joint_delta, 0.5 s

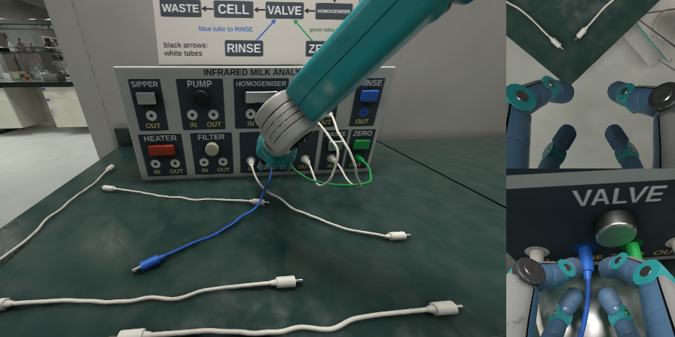R joints 100 18 -127 79 -140 51 83, 637 -94 79, 80 -7 -59, -48 -67 -57, 22, tips 0 -18 123, 17 0 123, 0 18 123, -19 0 123. L joints 93 87 -61 126 -62 98 -26, 330 300 333, 0 0 -100, 0 -100 0, 40, tips 0 27 123, 27 0 123, 0 -27 123, -27 0 123. Torso joints 435. Base. Head -5 26. Camera 168 -7 279, 90 -7 -44, -8 -100 0

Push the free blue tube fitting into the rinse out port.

R511516500536477494505499t500499500i500500500m500500500r501500500 L500500500500500500501501t500500500i500500500m500500500r500500500 E499500
